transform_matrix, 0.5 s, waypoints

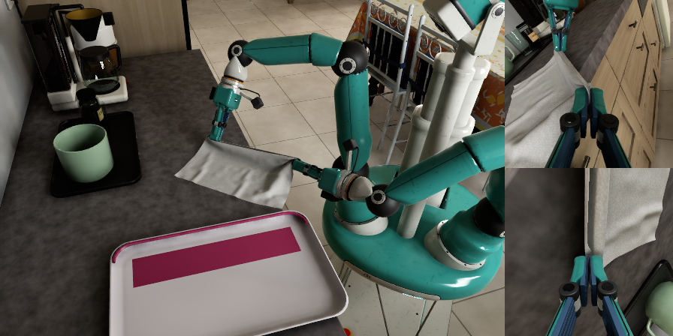R 240 -544 33, 58 -4 -81, 81 3 58, 2. L 252 -287 28, -28 -95 -14, -81 31 -50, 2. Camera 1006 -13 659, -69 -37 -63, -47 88 -1
right matrix: -0.002 0.813 0.583 0.240 0.999 0.031 -0.041 -0.544 -0.051 0.582 -0.812 0.033; gripper: 0.002
left matrix: -0.520 -0.806 -0.283 0.252 0.031 0.313 -0.949 -0.287 0.854 -0.502 -0.138 0.028; gripper: 0.002

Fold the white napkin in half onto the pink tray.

right matrix: 0.003 0.849 0.528 0.243 0.999 0.025 -0.046 -0.544 -0.053 0.528 -0.848 0.036; gripper: 0.000
left matrix: -0.496 -0.822 -0.280 0.253 0.013 0.315 -0.949 -0.285 0.868 -0.474 -0.145 0.030; gripper: 0.000
